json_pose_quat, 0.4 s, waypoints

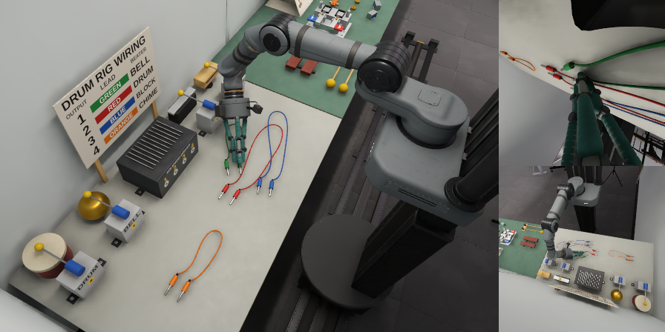R 521 134 20, -44 58 -68, 41 -55 -73, 17. Base. Camera 220 772 980, 22 -53 -82, -89 -46 7
{"arm": {"position": [0.521, 0.134, 0.020], "rotation": [0.378, -0.870, -0.291, 0.126], "gripper": 0.017}, "base": [0.000, 0.000, 0.000]}

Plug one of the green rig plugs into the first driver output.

{"arm": {"position": [0.521, 0.136, 0.035], "rotation": [0.378, -0.871, -0.290, 0.123], "gripper": 0.000}}
